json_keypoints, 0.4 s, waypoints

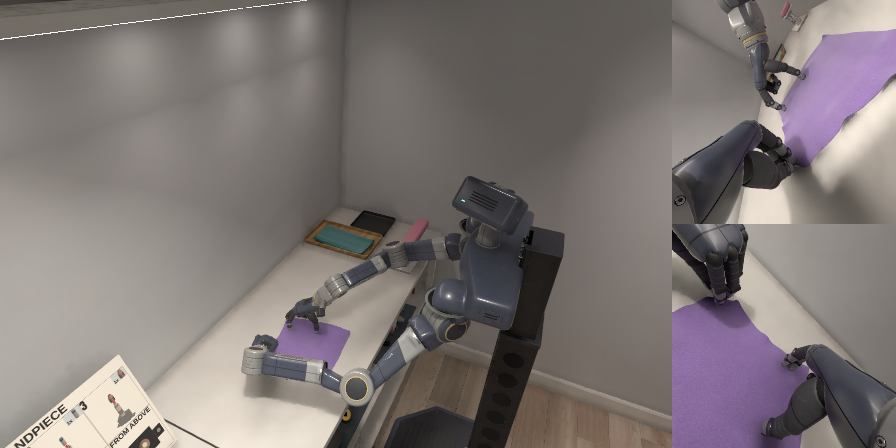R 581 118 14, 1 0 -100, 98 21 1, 83, tips 15 -3 124, 24 95 125, 6 96 125, -10 40 66, -21 39 59. L 621 306 21, 37 -18 -91, -8 97 -23, 0, tips 15 -43 124, 24 -52 126, 6 -45 124, -10 -43 56, -22 -42 51. Base. Camera -29 1184 1179, 36 -78 -51, -90 -43 2
{"right": {"points": [579.0, 117.9, 134.4, 530.2, 107.8, 13.7, 630.9, 129.0, 15.1], "thumb": [15.2, -2.6, 124.3], "index": [23.7, 95.0, 125.5], "middle": [6.4, 95.8, 125.2], "ring": [-9.7, 40.4, 66.2], "little": [-21.4, 39.3, 59.4]}, "left": {"points": [576.5, 328.1, 130.9, 619.9, 316.0, 19.2, 621.6, 296.6, 23.7], "thumb": [15.2, -43.4, 123.7], "index": [24.0, -52.4, 125.8], "middle": [6.3, -45.0, 124.1], "ring": [-10.0, -43.3, 55.7], "little": [-21.8, -41.9, 51.0]}, "base": [0.0, 0.0, 0.000]}

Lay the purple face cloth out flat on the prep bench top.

{"right": {"points": [579.0, 117.8, 133.7, 535.2, 108.8, 13.1, 626.1, 128.0, 14.4], "thumb": [15.1, 3.0, 124.9], "index": [23.7, 91.4, 125.9], "middle": [6.4, 90.3, 125.2], "ring": [-9.7, 40.5, 61.5], "little": [-20.3, 39.3, 55.1]}, "left": {"points": [577.7, 326.0, 130.8, 621.1, 313.9, 19.2, 622.8, 294.5, 23.7], "thumb": [16.2, -52.6, 120.5], "index": [22.3, -45.9, 123.6], "middle": [5.5, -43.1, 122.8], "ring": [-10.2, -43.6, 55.4], "little": [-21.2, -41.0, 51.3]}, "base": [-0.1, 0.1, 0.000]}
